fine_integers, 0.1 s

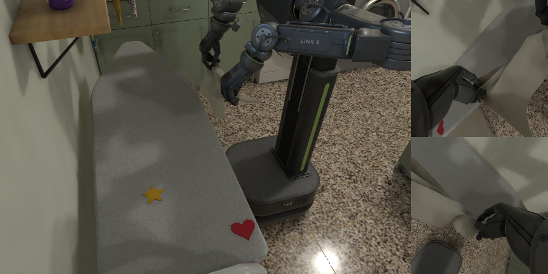R 365 125 1008, -32 3 -95, 94 -8 -32, 0, tips 18 51 98, 18 61 105, 4 29 99, -11 43 103, -23 45 92. L 375 326 1009, -13 1 -99, -99 8 13, 0, tips 17 -41 103, 18 -52 105, 4 -31 101, -10 -40 103, -23 -41 92. Camera 656 1025 1563, -20 -70 -69, -96 28 -1
36490,12539,100786,-21177,-19475,3195,0,1823,5117,9782,1804,6103,10537,439,2872,9892,-1065,4330,10253,-2273,4502,9206,37463,32609,100936,20689,-22437,-1466,0,1683,-4082,10269,1823,-5231,10490,437,-3082,10074,-1050,-3967,10256,-2277,-4126,9195

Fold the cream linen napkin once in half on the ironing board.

34303,12318,99675,-20610,-18935,4124,0,1971,7337,7864,1714,3630,9700,480,2804,9756,-1066,4328,10255,-2264,4502,9207,35302,32389,99773,20297,-22022,-2202,0,2017,-7531,7624,1646,-2931,9451,456,-2676,9755,-1050,-3964,10257,-2281,-4191,9200
